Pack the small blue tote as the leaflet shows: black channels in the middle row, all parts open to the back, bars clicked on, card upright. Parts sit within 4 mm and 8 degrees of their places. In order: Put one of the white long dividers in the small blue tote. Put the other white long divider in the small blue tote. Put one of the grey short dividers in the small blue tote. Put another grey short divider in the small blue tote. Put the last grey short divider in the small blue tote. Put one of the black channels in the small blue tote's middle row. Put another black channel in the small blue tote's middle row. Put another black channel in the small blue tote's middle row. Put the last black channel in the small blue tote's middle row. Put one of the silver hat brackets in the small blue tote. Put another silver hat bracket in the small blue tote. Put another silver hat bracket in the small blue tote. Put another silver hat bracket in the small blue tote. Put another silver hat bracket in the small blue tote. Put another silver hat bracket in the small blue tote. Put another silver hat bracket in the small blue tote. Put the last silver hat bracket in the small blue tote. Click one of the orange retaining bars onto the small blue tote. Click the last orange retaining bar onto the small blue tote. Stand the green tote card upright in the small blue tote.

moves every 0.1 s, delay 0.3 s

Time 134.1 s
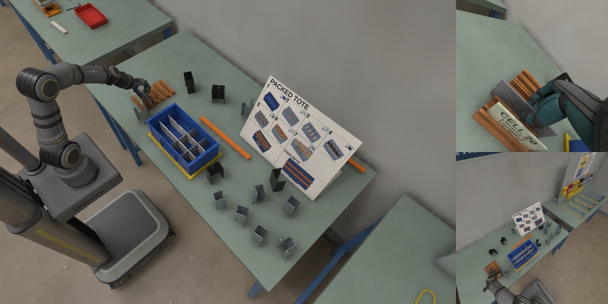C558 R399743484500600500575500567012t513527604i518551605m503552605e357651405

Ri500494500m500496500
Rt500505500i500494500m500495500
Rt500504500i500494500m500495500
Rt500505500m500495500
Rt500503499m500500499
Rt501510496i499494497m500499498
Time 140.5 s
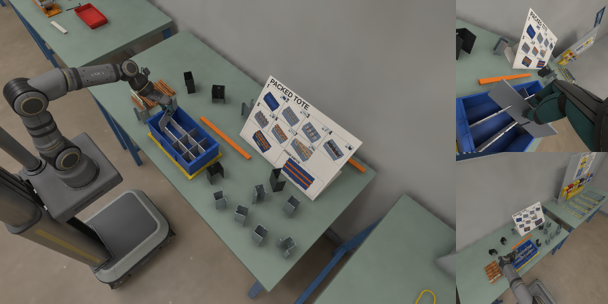C558 R439715432506600497592493461000t513533604i518543606m504544604e356647389

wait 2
R501501500
hold
R501503499
R502504499
R502506499
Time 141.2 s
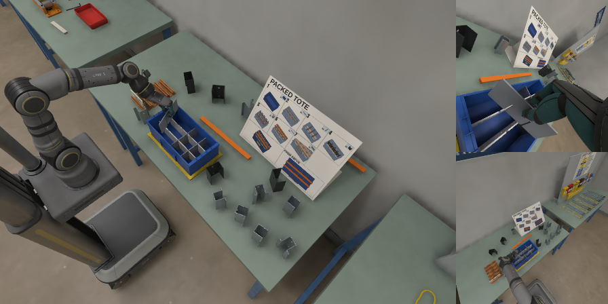C558 R439717432506600497592493461000t513533604i518543606m504544604e357647390

R502507499500501500500
R502507499
R502506499
R502506500
R502506501500501500500
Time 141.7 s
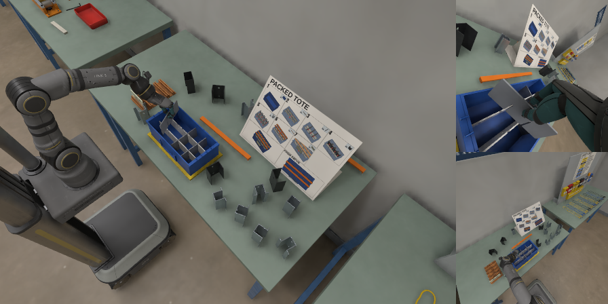C558 R440719432506600497592493460000t513533604i518543606m504544604e357647391

R501506501499503500500
R501504501499504500500
R501503500500506500500
R501503500500507500500
R500503500500508500500
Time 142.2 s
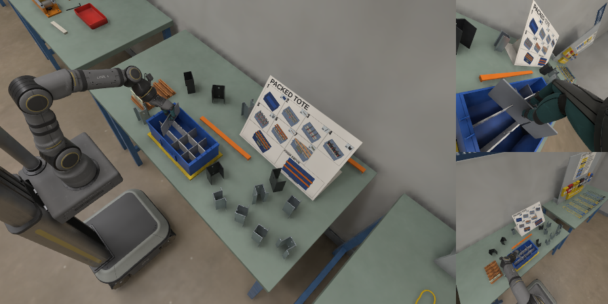C558 R440721432506600497591493459000t513533604i518543606m504544604e358648392

R500503500500509500500
R501503500500509500500
R502503500500508500500
R502503500500508500500
R501503500500508500500
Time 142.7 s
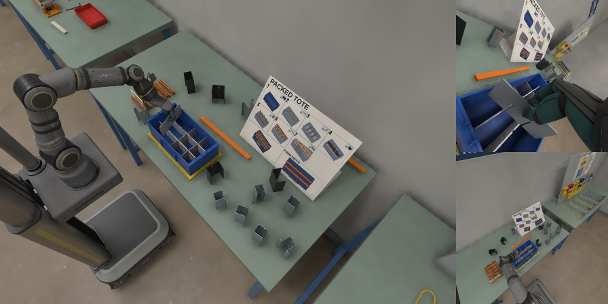C558 R440723432506600496586493449000t513533604i518543606m504544604e360649395

R500503499500509500500
R500503499500508500500
R500503499500508500500
R500503499500508500500
R500503500500509500500
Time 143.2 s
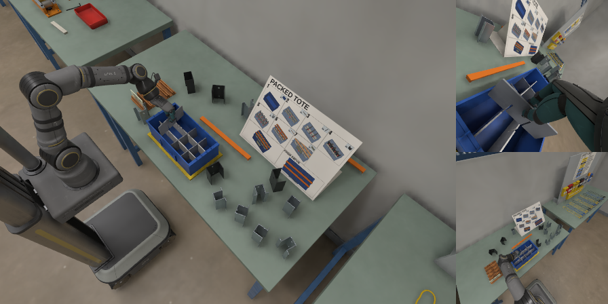C558 R440724432505600495579493439000t513533604i518543606m504544604e362650398

R501503500500508500500
R501503500500507500500
R501502500500506500500
hold
R500501500500503500500
